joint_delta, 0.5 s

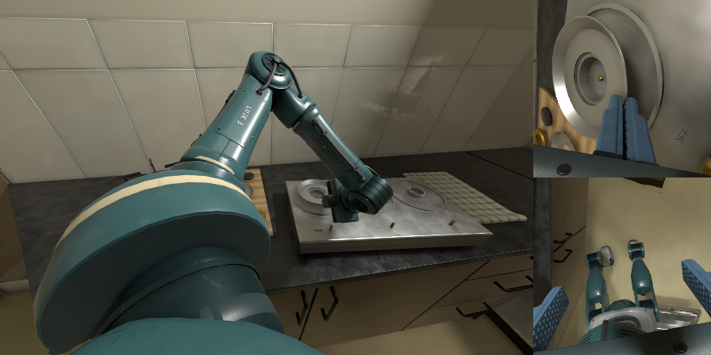R joints 140 21 -97 70 -47 115 -124, 403 -107 479, 0 0 -100, 0 -100 0, 110. L joints -55 141 35 119 70 -84 54, 442 343 111, 26 63 -73, -27 -68 -68, 2. Torso joints 405. Base. Head 60 34. Camera 73 77 492, 41 72 -56, 87 -50 0

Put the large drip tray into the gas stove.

L497502499499498501504498 B500500500
